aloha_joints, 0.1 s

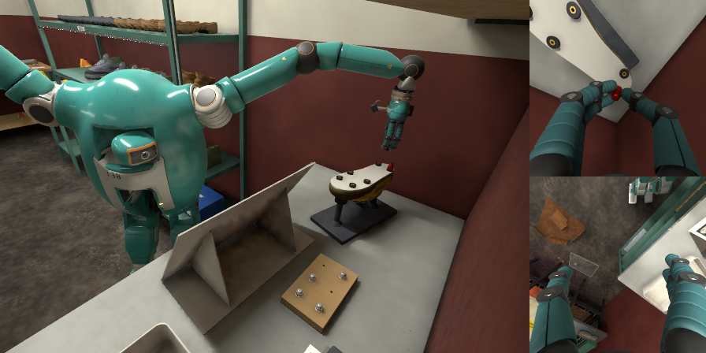R joints -5 147 35 84 -36 101 114, 365 -306 467, 0 0 -100, 0 100 0, 126, tips 0 -75 146, 12 74 147, -12 74 147. L joints 61 128 -95 51 -45 85 97, 73 808 259, 0 0 -100, -96 29 0, 7, tips 0 13 145, 12 -9 146, -12 -12 147. Torso joints 478. Base. Camera 850 334 600, -86 8 -51, 7 100 4
[1.069, 2.230, -1.657, 0.886, -0.792, 1.477, 1.690, 0.05, 0.000, 0.013, 0.145, 0.012, -0.009, 0.146, -0.012, -0.012, 0.147, -0.083, 2.563, 0.609, 1.460, -0.620, 1.765, 1.986, 1.00, 0.000, -0.075, 0.146, 0.012, 0.074, 0.147, -0.012, 0.074, 0.147, 0.478, 0.000, 0.000, 0.000]

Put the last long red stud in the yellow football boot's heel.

[1.048, 2.209, -1.713, 0.837, -0.729, 1.463, 1.853, 0.00, 0.000, 0.006, 0.142, 0.012, -0.005, 0.144, -0.012, -0.004, 0.144, -0.083, 2.562, 0.609, 1.460, -0.620, 1.766, 1.986, 1.00, 0.000, -0.075, 0.146, 0.012, 0.074, 0.147, -0.012, 0.074, 0.147, 0.478, 0.000, 0.000, 0.000]
